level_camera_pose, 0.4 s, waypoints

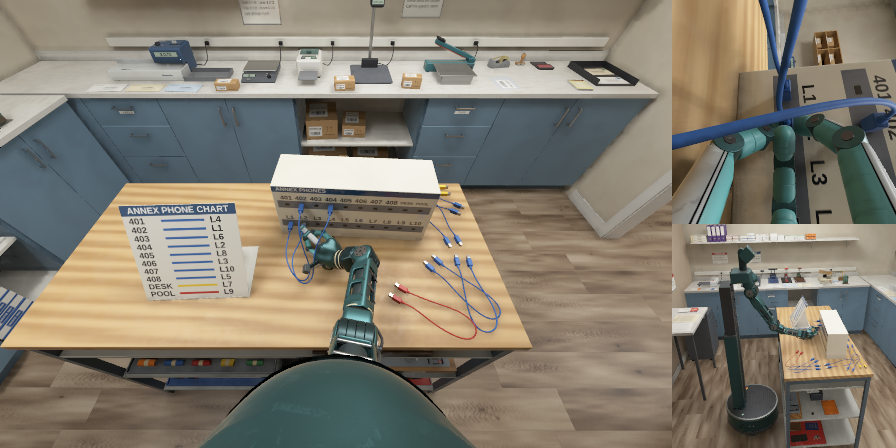R -98 688 545, -65 1 76, 43 -82 38, 8, tips 0 -10 155, 15 8 154, 9 -5 134. Base. Head 0 50. Camera 749, 0 77 64, 100 0 0
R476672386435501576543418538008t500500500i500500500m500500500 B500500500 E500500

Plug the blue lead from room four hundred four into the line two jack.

R476672390435501576543418538000t500510496i487492493m500499500
